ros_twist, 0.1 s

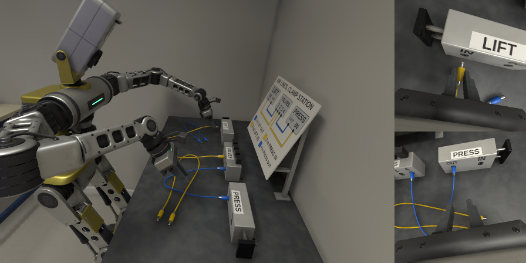R 479 -197 146, 55 9 -83, 16 -99 0, 28. L 573 416 49, 46 2 -89, 4 -100 0, 14. Base. Camera 547 -722 581, -6 89 -45, 99 9 5

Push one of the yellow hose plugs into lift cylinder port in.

right_twist: {linear: {x: 0.000, y: 0.000, z: 0.000}, angular: {x: 0.00, y: 0.00, z: 0.00}}
right_gripper: {position: 0.028}
left_twist: {linear: {x: 0.000, y: 0.000, z: 0.000}, angular: {x: 0.00, y: 0.00, z: 0.00}}
left_gripper: {position: 0.000}
cmd_vel: {linear: {x: 0.000, y: 0.000}, angular: {z: 0.00}}
